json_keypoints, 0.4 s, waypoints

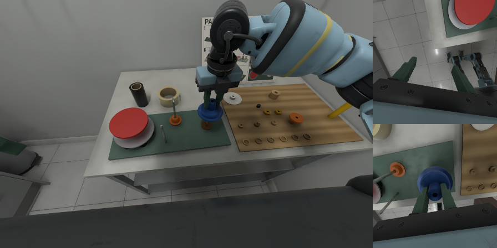R 495 -114 145, 0 0 -100, 10 -99 0, 27. L 339 328 241, 9 -4 -99, -38 -92 0, 80. Base. Head -5 54. Camera 206 -6 440, 58 -5 -81, -8 -100 0
{"right": {"points": [494.7, -113.4, 264.7, 492.1, -90.4, 144.6, 497.1, -137.4, 144.7]}, "left": {"points": [327.6, 332.5, 360.4, 319.8, 281.8, 240.9, 357.9, 374.3, 241.0]}, "base": [0.0, 0.0, 0.000], "head": [-0.080, 0.949]}

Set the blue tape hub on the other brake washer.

{"right": {"points": [494.1, -113.2, 253.9, 492.0, -94.0, 133.9, 496.1, -133.3, 134.0]}, "left": {"points": [327.5, 332.5, 360.4, 319.8, 281.7, 241.0, 357.8, 374.3, 241.1]}, "base": [0.0, 0.1, 0.000]}
